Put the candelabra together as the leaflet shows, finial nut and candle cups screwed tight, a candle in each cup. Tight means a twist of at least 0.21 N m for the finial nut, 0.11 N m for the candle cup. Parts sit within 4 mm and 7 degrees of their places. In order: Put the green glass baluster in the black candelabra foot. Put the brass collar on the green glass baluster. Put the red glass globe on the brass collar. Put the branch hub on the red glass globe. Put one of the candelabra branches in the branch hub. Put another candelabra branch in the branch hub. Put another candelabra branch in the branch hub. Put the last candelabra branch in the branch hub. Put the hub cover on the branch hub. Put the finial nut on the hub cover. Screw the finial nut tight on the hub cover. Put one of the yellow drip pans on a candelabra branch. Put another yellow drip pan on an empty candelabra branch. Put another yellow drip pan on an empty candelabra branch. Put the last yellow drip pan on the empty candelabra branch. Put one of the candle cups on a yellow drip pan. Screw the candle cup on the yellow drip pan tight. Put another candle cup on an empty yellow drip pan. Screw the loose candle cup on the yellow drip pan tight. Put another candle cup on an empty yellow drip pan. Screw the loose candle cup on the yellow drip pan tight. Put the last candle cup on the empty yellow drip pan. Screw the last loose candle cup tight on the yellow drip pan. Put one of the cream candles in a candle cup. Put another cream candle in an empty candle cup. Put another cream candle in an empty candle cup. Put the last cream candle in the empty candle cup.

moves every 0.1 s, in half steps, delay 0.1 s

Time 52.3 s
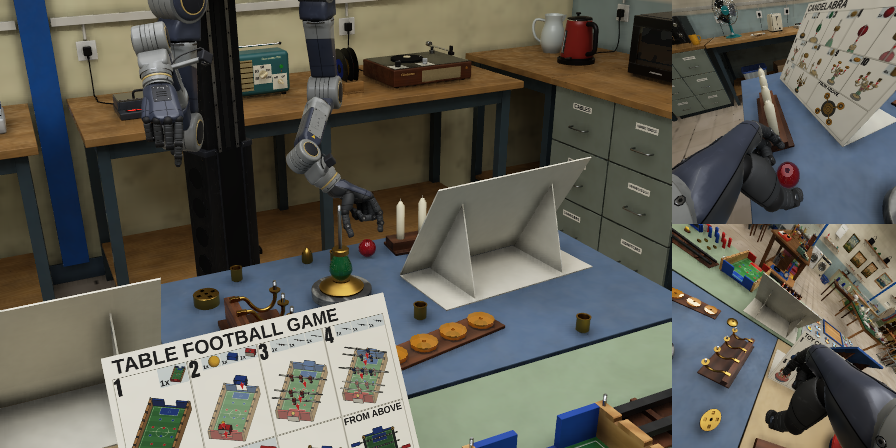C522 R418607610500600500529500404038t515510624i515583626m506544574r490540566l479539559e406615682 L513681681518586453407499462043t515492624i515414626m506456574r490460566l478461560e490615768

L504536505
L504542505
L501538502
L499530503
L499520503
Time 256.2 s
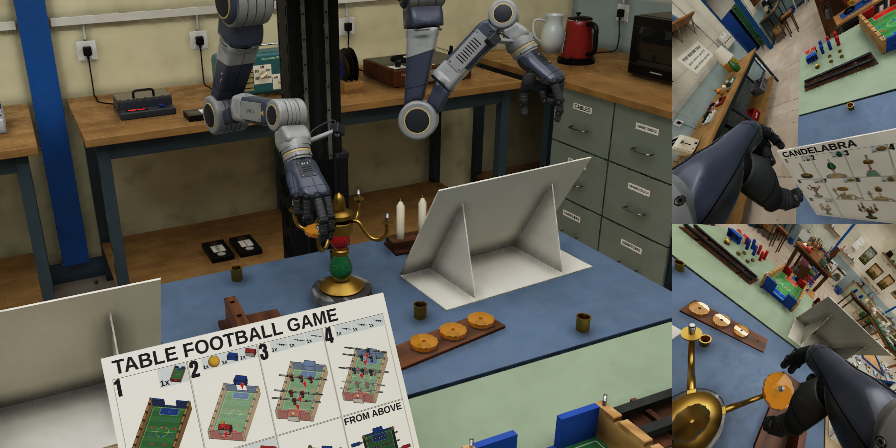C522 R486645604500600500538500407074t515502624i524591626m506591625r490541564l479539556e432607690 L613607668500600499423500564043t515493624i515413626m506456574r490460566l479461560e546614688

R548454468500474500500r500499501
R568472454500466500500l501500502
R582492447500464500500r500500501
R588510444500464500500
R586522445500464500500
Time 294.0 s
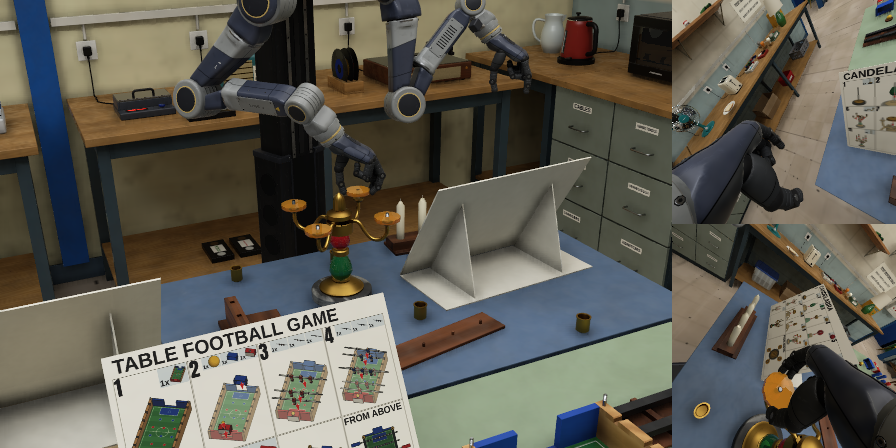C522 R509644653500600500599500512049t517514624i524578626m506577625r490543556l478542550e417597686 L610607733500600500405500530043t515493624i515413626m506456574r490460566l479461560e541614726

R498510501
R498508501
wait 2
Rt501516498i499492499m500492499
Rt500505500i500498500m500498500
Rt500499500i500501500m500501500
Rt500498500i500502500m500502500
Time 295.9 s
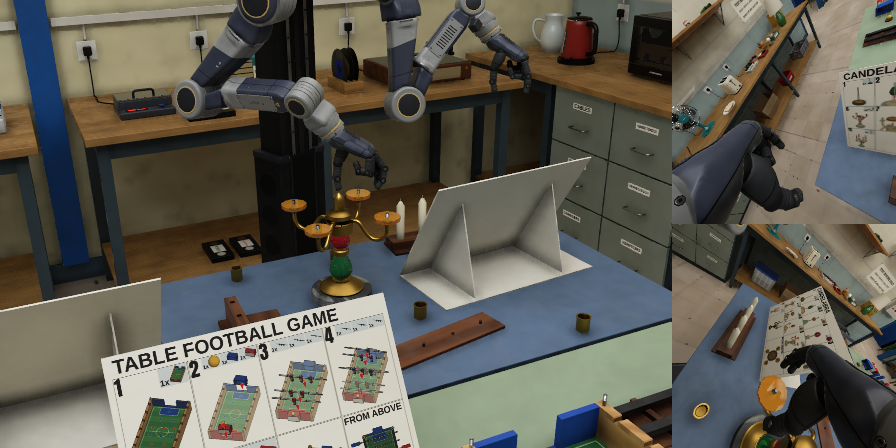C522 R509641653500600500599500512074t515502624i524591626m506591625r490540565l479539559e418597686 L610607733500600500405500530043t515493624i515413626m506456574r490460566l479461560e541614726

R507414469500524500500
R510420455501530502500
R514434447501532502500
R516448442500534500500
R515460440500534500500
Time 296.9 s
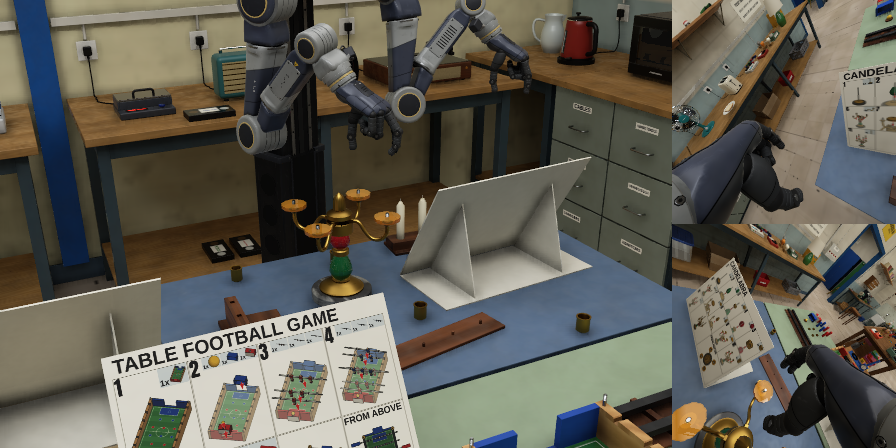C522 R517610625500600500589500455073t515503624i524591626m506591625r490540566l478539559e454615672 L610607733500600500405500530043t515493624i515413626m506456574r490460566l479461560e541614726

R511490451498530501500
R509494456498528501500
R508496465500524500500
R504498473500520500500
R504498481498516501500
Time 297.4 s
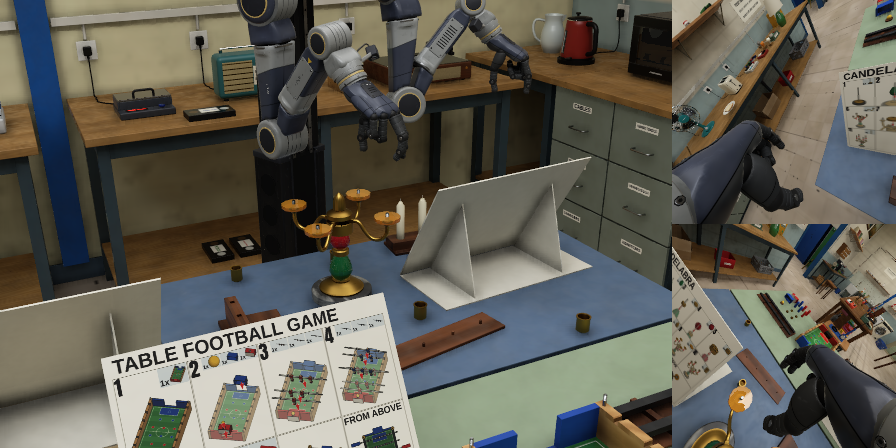C522 R520608613500600501575501433073t515503624i524591626m506591625r490540566l478539559e466615666 L610607733500600500405500530043t515493624i515413626m506456574r490460566l479461560e541614726

R502498489497510499500
R500498496499506498500
R498500501500502500500
hold
hold
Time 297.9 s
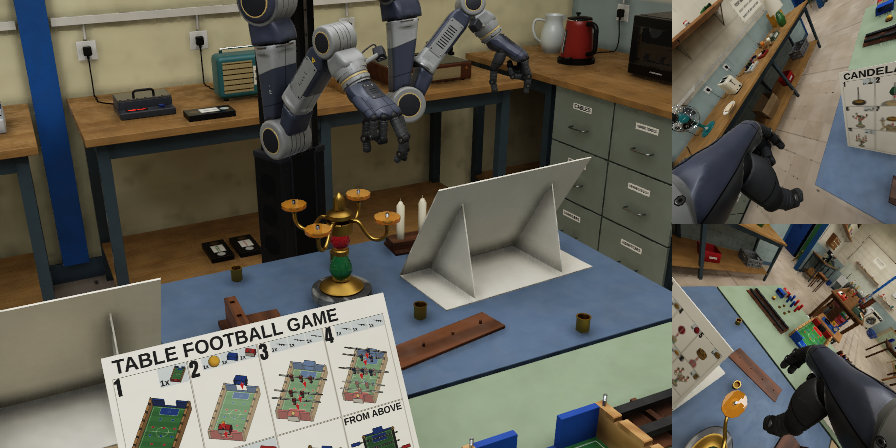C522 R520608610500600500570500429073t515503624i524591626m506591625r490540566l478539559e468615665 L610607733500600500405500530043t515493624i515413626m506456574r490460566l479461560e541614726

B500500499
B503499490
B508498475
B513497459
B517496446
B519495438
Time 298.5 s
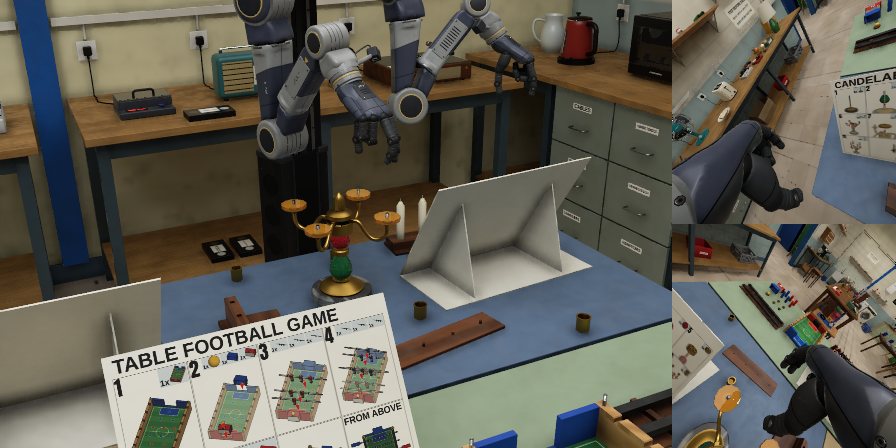C522 R516608608500600500566500425073t515503624i524591626m506591625r490540566l478539559e466615664 L612607726500600499406501535043t515493624i515413626m506456574r490460566l479461560e543614719

B520495434
B520495434
B519495439
B516496449
B511497462
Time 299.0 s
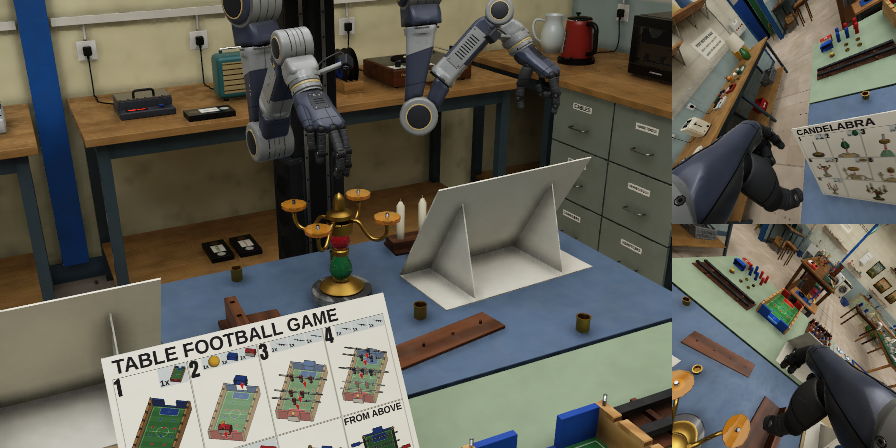C522 R492608591500600500545500411073t515503624i524591626m506591625r490540566l478539559e459615660 L615607681500600500418500558043t515493624i515413626m506456574r490460566l479461560e547614695

B506498477
hold
hold
hold
hold
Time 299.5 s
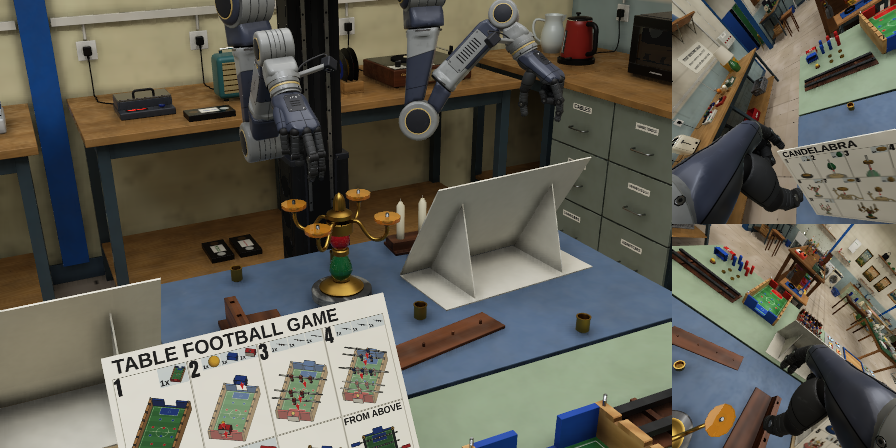C522 R483608589500600500538500407073t515503624i524591626m506591625r490540566l478539559e456615660 L613607668500600500423500564043t515493624i515413626m506456574r490460566l479461560e546614688

hold
hold
hold
R497498503
hold
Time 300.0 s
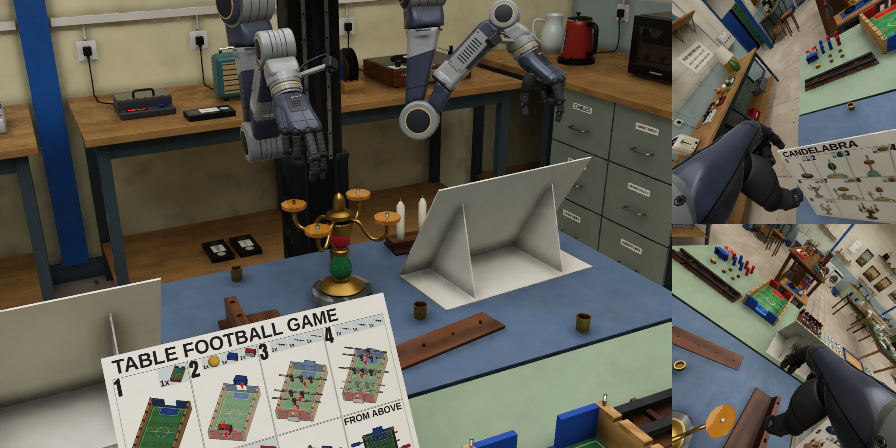C522 R484608589500600500538500407073t515503624i524591626m506591625r490540566l478539559e456615659 L614607668500600500423500564043t515493624i515413626m506456574r490460566l479461560e547614688

hold
R506494504500490500500
R514488503500478500500
R521488505500470500500
R527492509500466500500
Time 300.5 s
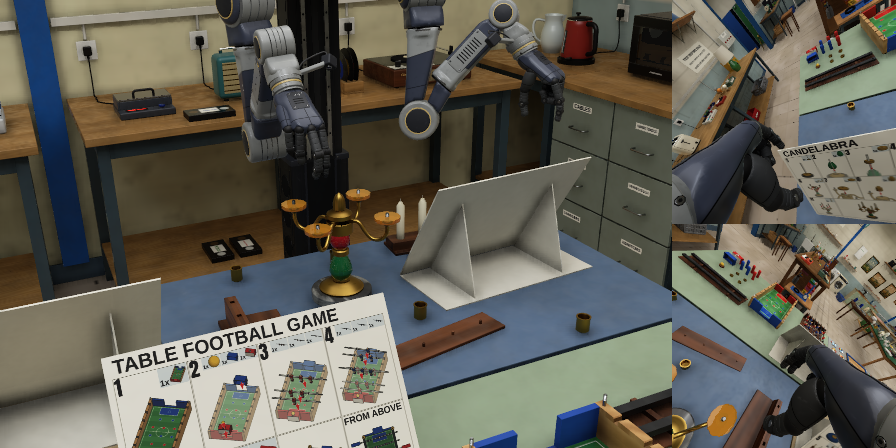C522 R485607589500600500545500411073t515503624i524591626m506591625r490540566l478539559e458615658 L614607669500600499423500564043t515493624i515413626m506456574r490460566l479461560e547614688

R532496511500464500500
R537502511500464500500
R537506511499464498500
R539508511499464498500
R539510511500464500500
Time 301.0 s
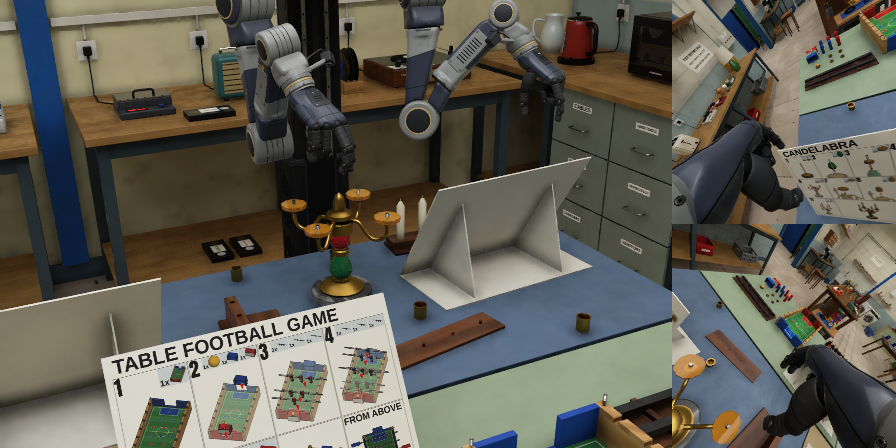C522 R495607592500600500572500431073t515503624i524591626m506591625r490540566l478539559e460614654 L614607668500600499423500564043t515493624i515413626m506456574r490460566l479461560e547614688

R539514511500464500500
R539518511500466500500
R539522513500464500500
R539524513499464498500
R540528510499466498500
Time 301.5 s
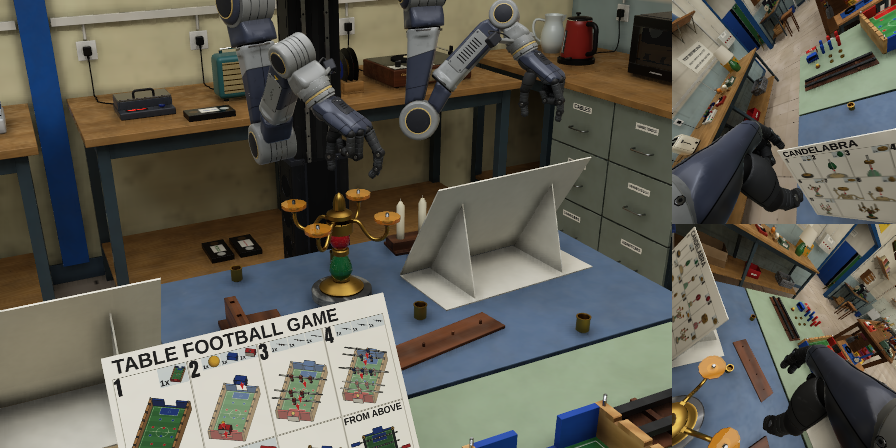C522 R506612594499600500591501459073t515503624i524591626m506591625r490540566l478539559e462614652 L614607668500600499423500564043t515493624i515413626m506456574r490460566l479461560e547614688

R540532510500464500500
R541534512500464500500
R539540513499464498500
R539546513499464498500
R539552511500466500500
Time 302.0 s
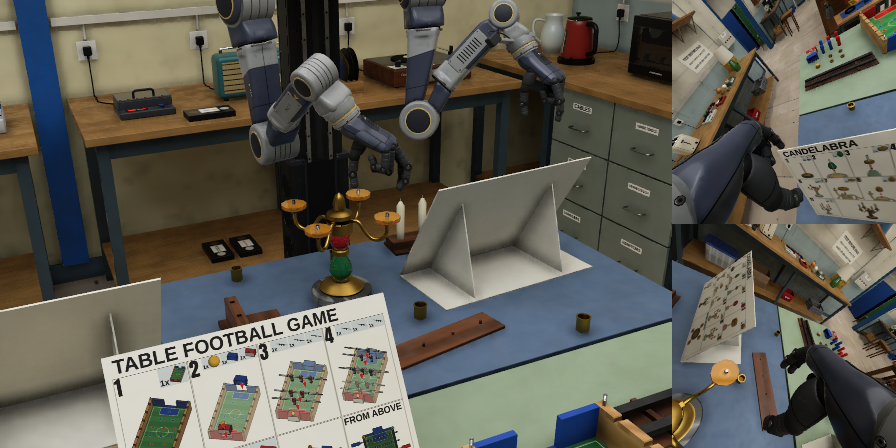C522 R518621597500600500600500493073t515503624i524591626m506591625r490540566l478539559e463613651 L614607668500600499423500564043t515493624i515413626m506456574r490460566l479461560e547614688

R538556509500466500500
R536564510499464498500
R537572511499464498500
R537584511500466500500
R534592510500466500500
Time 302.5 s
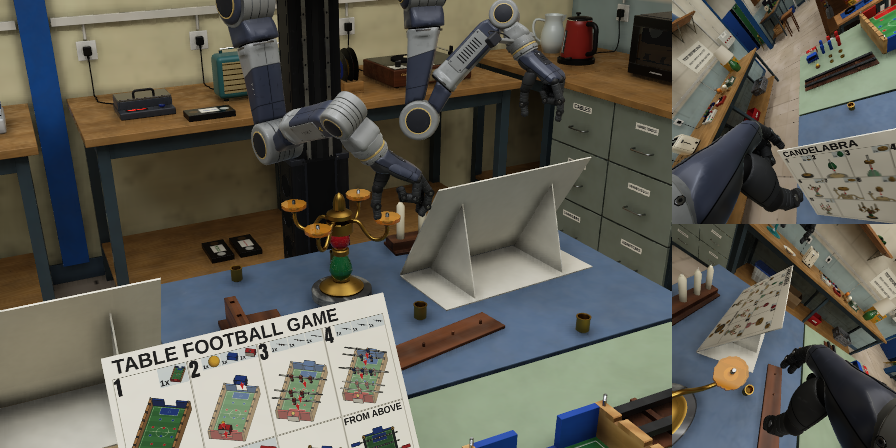C522 R529638599500600500596500527073t515503624i524591626m506591625r490540566l478539559e465613648 L614607668500600499423500564043t515493624i515413626m506456574r490460566l479461560e547614688

R530598510499468498500
R524598508499474498500
R519596505499478498500
R514588503499482498500
R508578503499486498500
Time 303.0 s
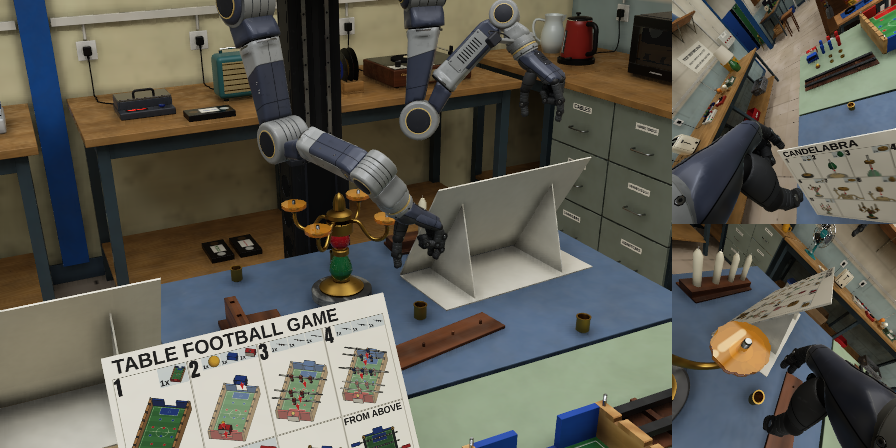C522 R537665601500600500585500552073t515503624i524591626m506591625r490540566l478539559e469611643 L614607668500600499423500564043t515493624i515413626m506456574r490460566l479461560e547614688

R503564503497490499500
R501548502497494499500
R499536503500496500500
R499518503
R499504503
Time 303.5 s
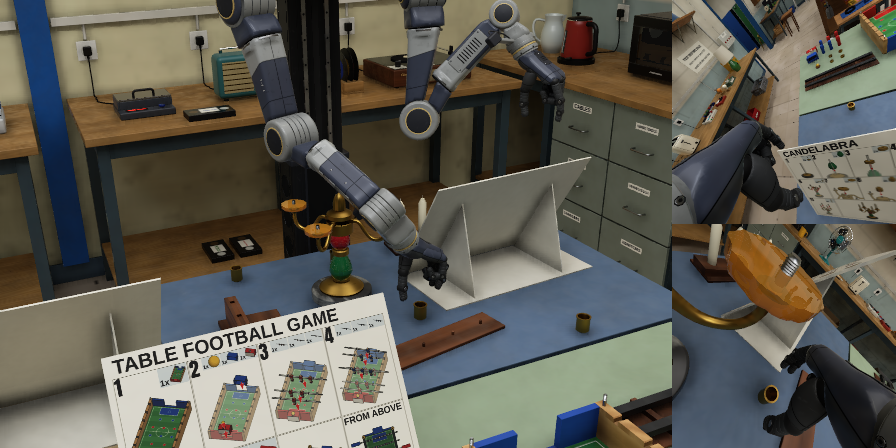C522 R538682602500600500580500560073t515503624i524591626m506591625r490540566l478539559e473608638 L614607669500600499423500564043t515493624i515413626m506456574r490460566l479461560e547614688

hold
hold
R498516501t500508500i500493500m500492500
R497532499t500512500i500490500m500488500
R499534498t500511500i500490500m500488500
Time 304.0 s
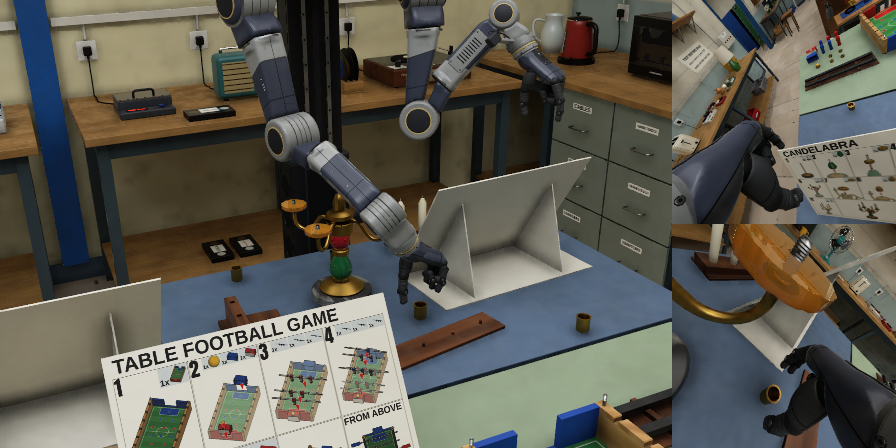C522 R539684602500600500580500560070t515505624i524590626m506589626r490540566l478539559e474607638 L614607669500600499423500564043t515493624i515413626m506456574r490460566l479461560e547614688

R499530498t500504500i500491500m500495500
R497524499t500503500i500495500m500496500
R498518501t500503500i500497500m500498500
Rt500501500i500498500
R498500501t500507499i500495499m500496499r500500499l501500499
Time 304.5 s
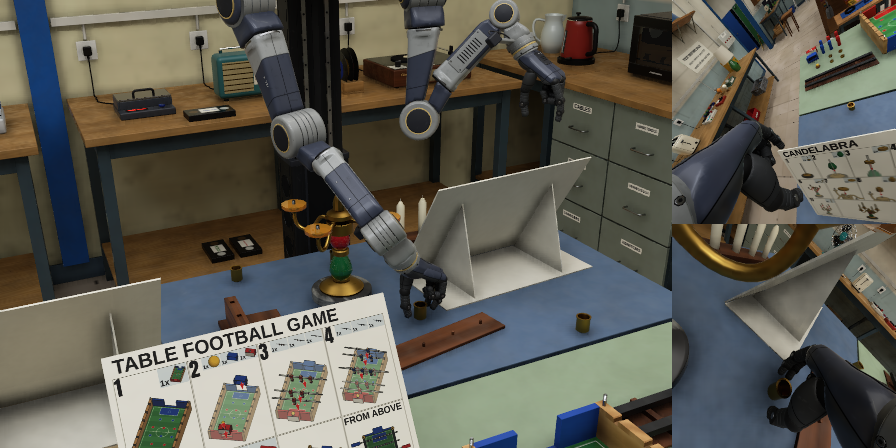C522 R539692601500600500580500560046t515515625i524577626m506577626r490540566l478539559e477604633 L614607668500600499423500564043t515493624i515413626m506456574r490460566l479461560e547614688

Rt500501500i500500499m500500499r500500501l501500500
Ri500501500m500501500
Rt499502500i500496500m500496500r500500501l500500501
Rt500512500i500489500m500489500
Ri500488500m500488500
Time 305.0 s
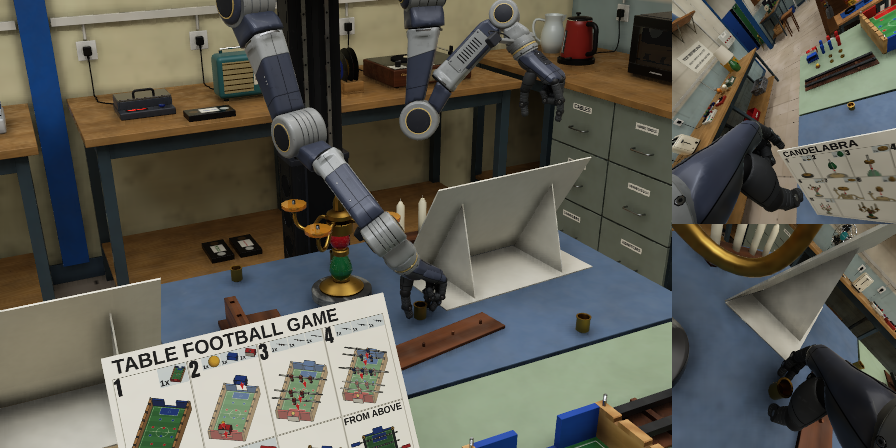C522 R539693601500600500580500560038t515519624i524573625m506573625r490540566l479539560e477604633 L614607669500600499423500564043t515493624i515413626m506456574r490460566l479461560e547614688

Rt500511500i500489500m500489500
Rt500500499i499500500m500501500
Rt500507498i499499499m500499499r500500498l500500498
Rt501514495i499496497m500496497r500500497
Rt502515496i499493498m500494497r500500497l501500497
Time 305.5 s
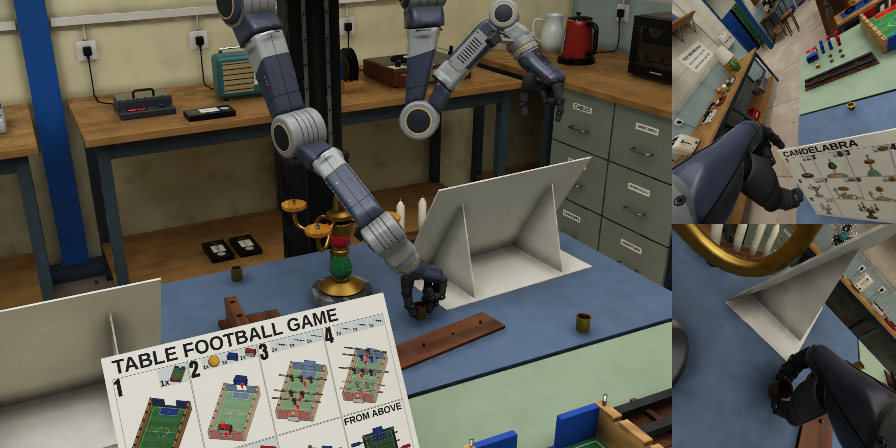C522 R539693601500600500580500560022t515528624i523565625m506566625r490540565l479539559e477604633 L614607669500600499423500564043t515493624i515413626m506456574r490460566l479461560e547614688

R498496501t502515496i499491498m500492497r500500497
R499476503r500500497l501501498
R498452501r500500497l500500498
R492434497500506500500r500500497l500500498
R486424491500516500500e475520535
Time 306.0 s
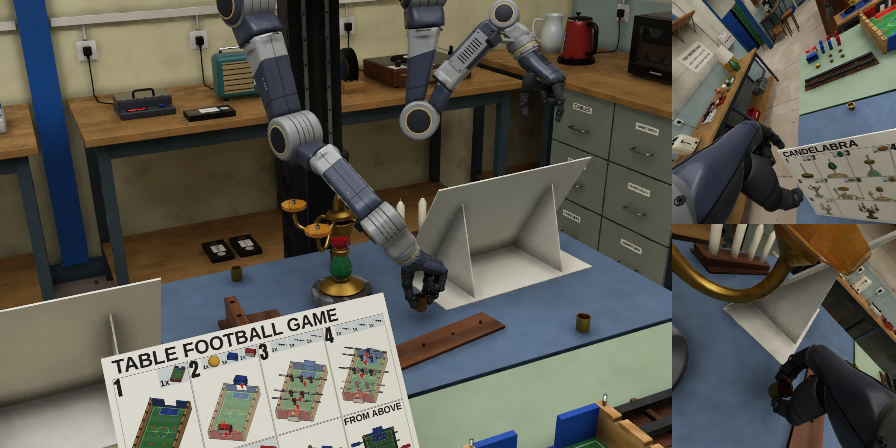C522 R539686601500600500580500560020t515529624i524564625m507565625r490540561l479540555e475606636 L614607668500600499423500564043t515493624i515413626m506456574r490460566l479461560e547614688

R476418482500524500500r500501497l500501498e475518535
R469414471500530500500
R467412466500532500500
R467410466500532500500r499501498l500501498
R465412464502532499500
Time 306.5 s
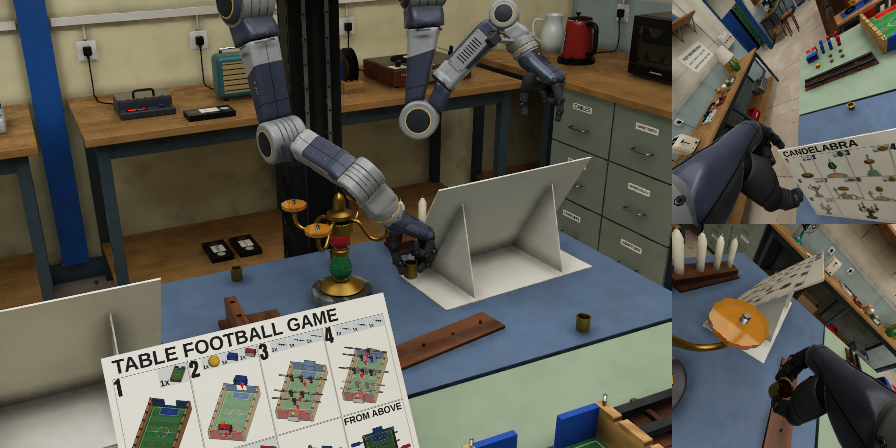C522 R532662594500600499593500537020t515529624i524564625m507565625r490541558l479541553e468611644 L614607669500600499423500564043t515493624i515413626m506456574r490460566l479461560e546614688

R465414464502530499500
R467414464501530502500r500502499
R467414466501532502500
R471418469500530500500
R474426472500526500500
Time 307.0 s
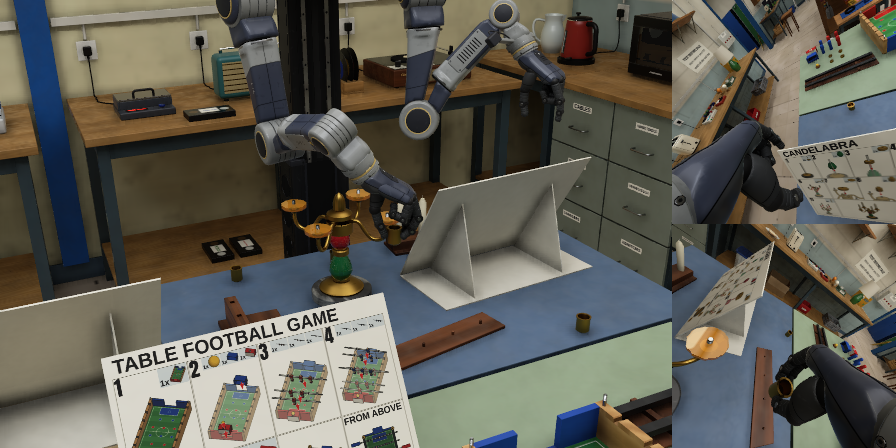C522 R523639584500600500600500508020t515529624i524564625m507565625r490543556l478542551e466611644 L614607668500600499423500564043t515493624i515413626m506456574r490460566l479461560e546614688

R476438477500524500500
R481452484500520500500
R487466488500516500500
R493478492500512500500
R497488497
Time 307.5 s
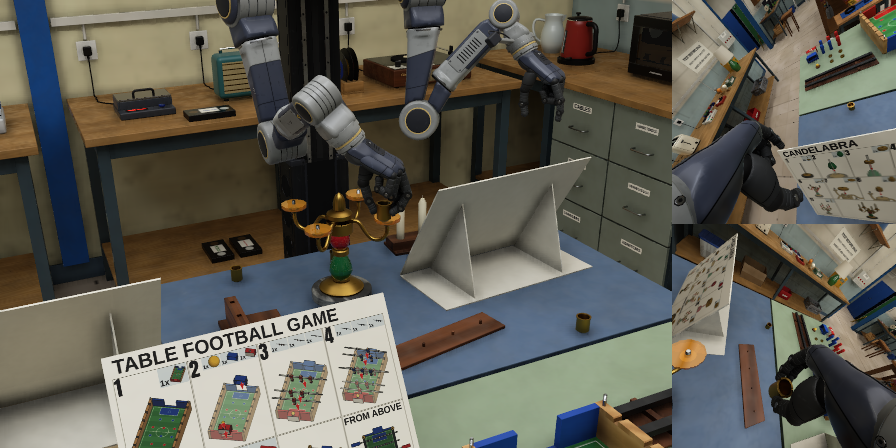C522 R518625578501600500599499488020t515529624i524564625m507565625r490543556l478542551e468610641 L614607668500600499423500564043t515493624i515413626m506456574r490460566l479461560e546614688

hold
hold
hold
B497502500
B487507500
R498498505 B474515500
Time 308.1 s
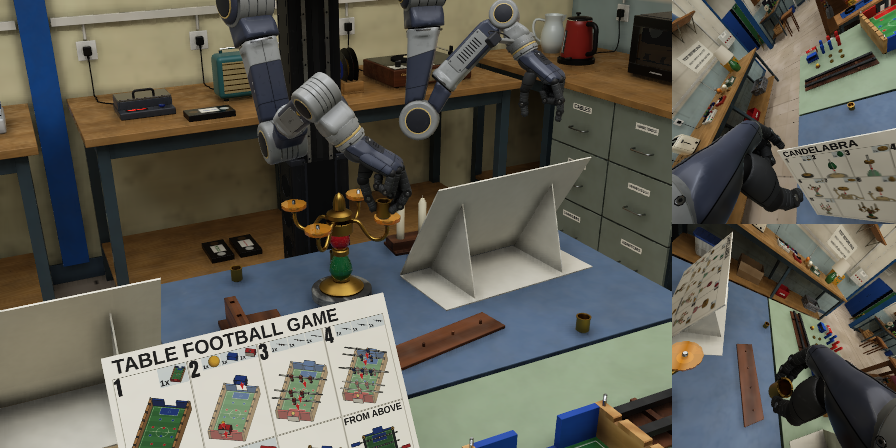C522 R518625578500600500599500487020t515529624i524564625m507565625r490543556l478542551e468610641 L614607668500600500423500564043t515493624i515413626m506456574r490460566l479461560e547614689

B463521500
B455526500
B452528501
B453527501
B459523500
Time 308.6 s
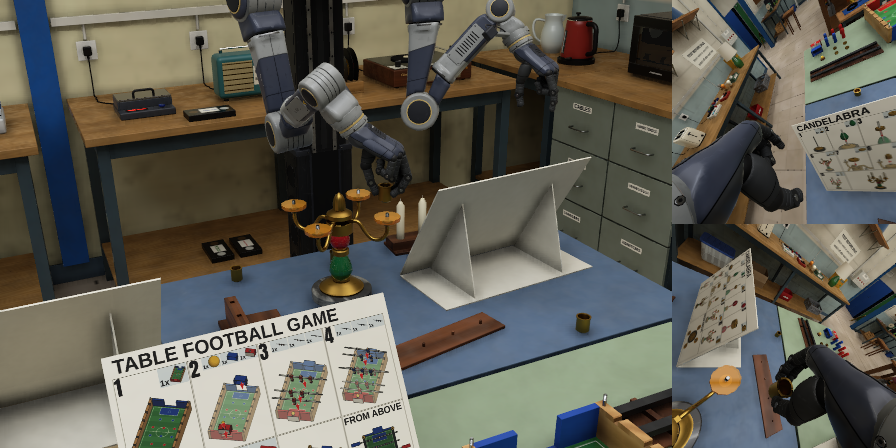C522 R521624602501600500599499487020t515529624i524564625m507565625r490543556l478542551e471610664 L617607693500600499423501564043t515493624i515413626m506456574r490460566l479461560e550614712

B468518500
B481511500
hold
hold
hold
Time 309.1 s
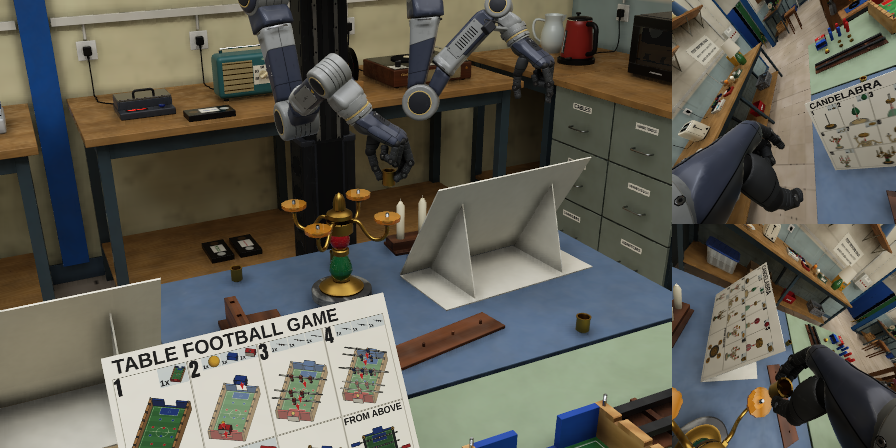C522 R523624619500600499599499487020t515529624i524564625m507565625r490543556l478542551e474610680 L619607710500600499423501564043t515493624i515413626m506456574r490460566l479461560e552614729

hold
hold
hold
hold
hold
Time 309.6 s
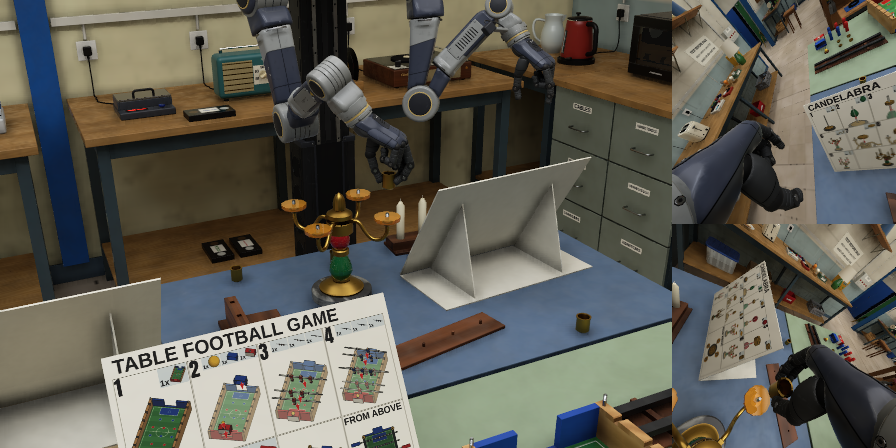C522 R523624618500600500599499487020t515529624i524564625m507565625r490543556l478542551e473610680 L619607709500600499423500564043t515493624i515413626m506456574r490460566l479461560e552614728

hold
hold
R496516501
R496532506 L498498505
R496532506
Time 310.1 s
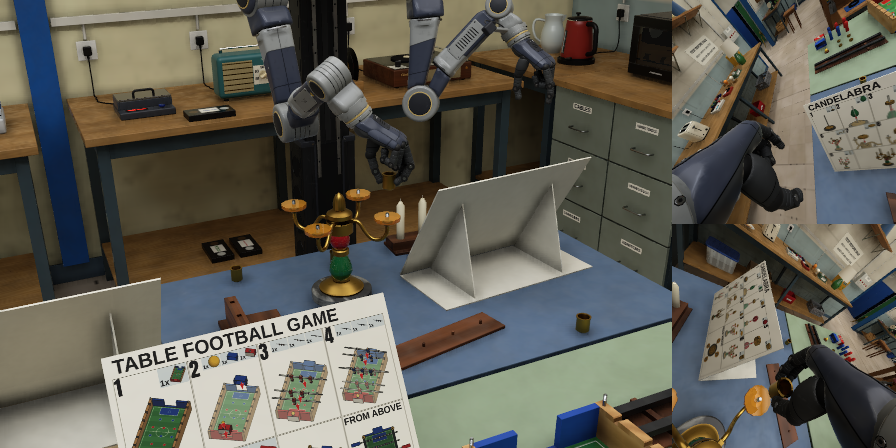C522 R523626617500600500599500487020t515529624i524564625m507565625r490543556l478542551e473610681 L619607708500600500423500564043t515493624i515413626m506456574r490460566l479461560e552614728

R497524503500502500500
R497514503
hold
hold
hold
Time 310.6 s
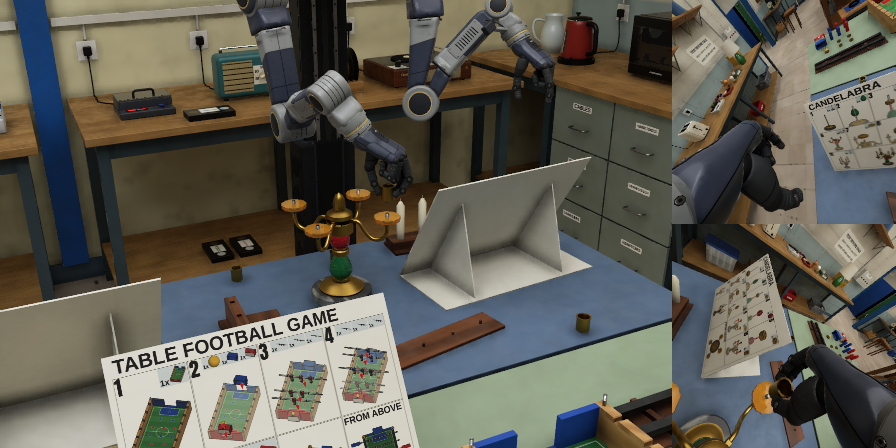C522 R523632618500600500599500486020t515529624i524564625m507565625r490543556l478542551e471611683 L619607709500600499423500564043t515493624i515413626m506456574r490460566l479461560e552614728

R498510501
R496524500
R495524498
R496518500
R498510501
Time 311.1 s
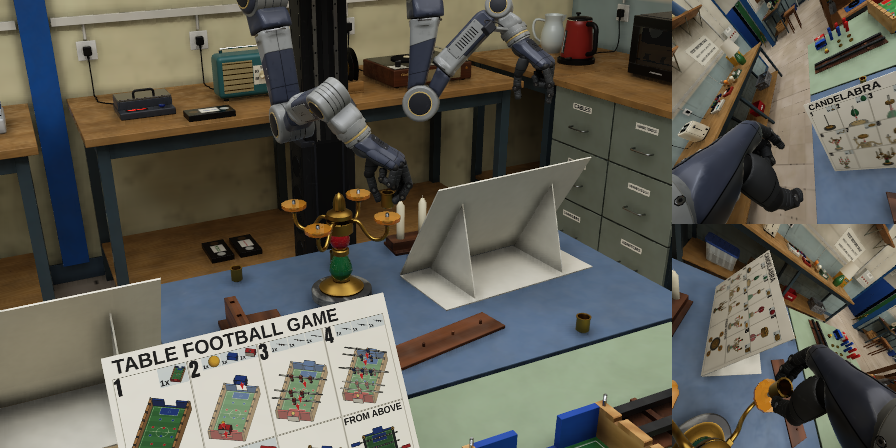C522 R523635618500600500599500486020t515529624i524564625m507565625r490543556l478542551e471612684 L619607709500600499423500564043t515493624i515413626m506456574r490460566l479461560e552614728

hold
R499498503
hold
hold
R499504503
R498508501
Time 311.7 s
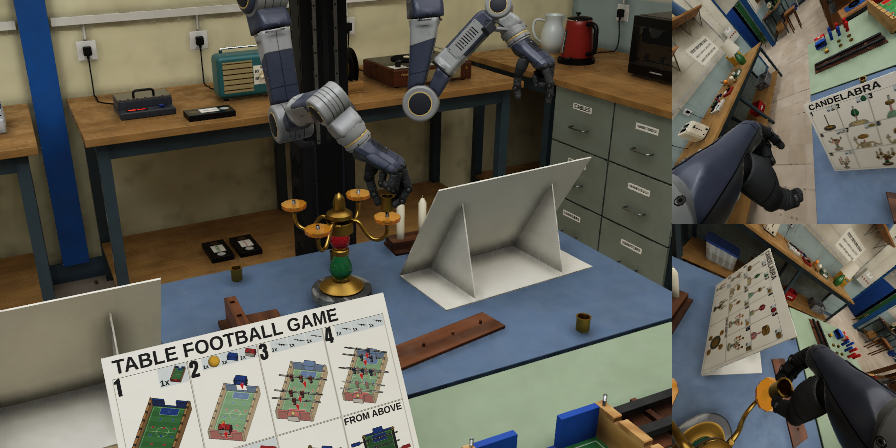C522 R523637617500600500599500486020t515529624i524564625m507565625r490543556l478542551e470612685 L619607709500600499423500564043t515493624i515413626m506456574r490460566l479461560e552614728

R498510501
R498508501
R499504503
R497502503
Rt503514496i499491497m499493498
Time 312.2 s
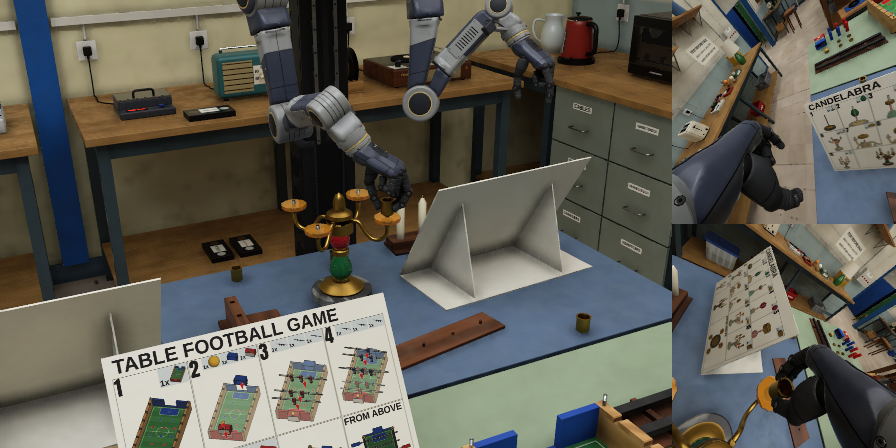C522 R523639617500600500599500486020t515529624i524564625m507565625r490543556l478542551e470612685 L619607709500600499423500564043t515493624i515413626m506456574r490460566l479461560e552614728

hold
R497502503500502500500
R497500503500522500500
R497500503501544502500
R497500503501568502500
R497500503500588500500
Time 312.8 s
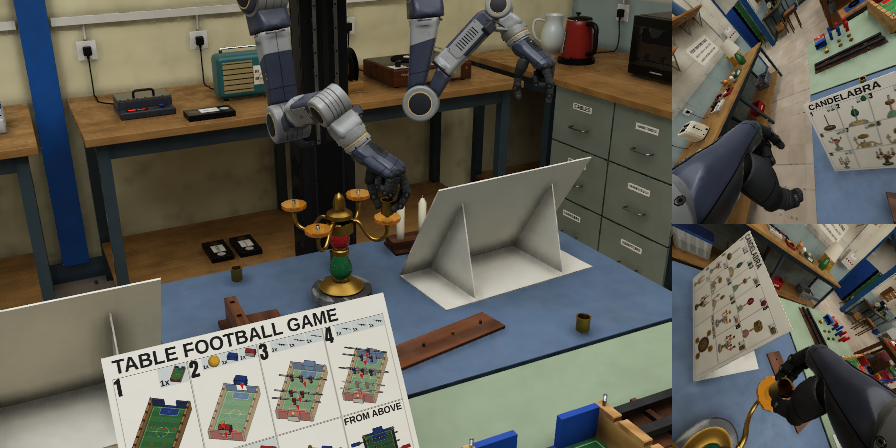C522 R523639617500600500593500464020t515529624i525564625m506564625r490543556l478542551e468613689 L619607709500600500423500564043t515493624i515413626m506456574r490460566l479461560e552614728

R497500503500596500500
R497500503498596501500
R497502503498596501500
R497502503500598500500
R497500503500598500500
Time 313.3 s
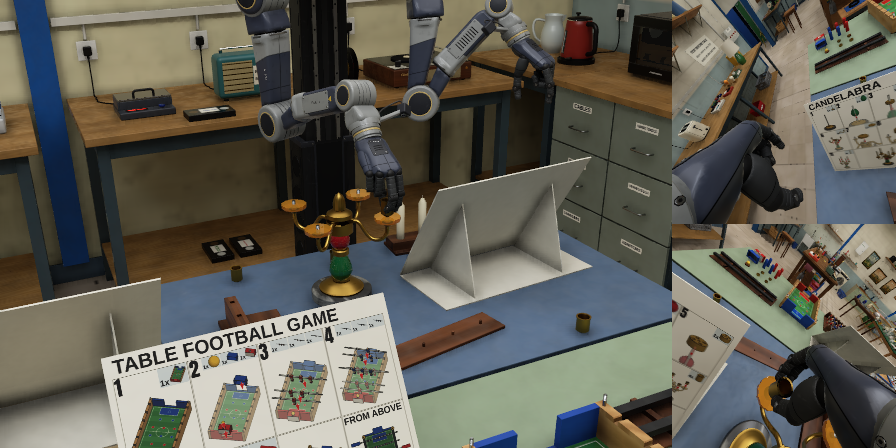C522 R523639618500600500539500408020t516530624i525564625m506564625r490543556l478542551e464615697 L619607709500600499423500564043t515493624i515413626m506456574r490460566l479461560e552614728

R499500503498598501500
R499500503501596502500
R499500503501596502500
R498500501500596500500
R496500501500594500500
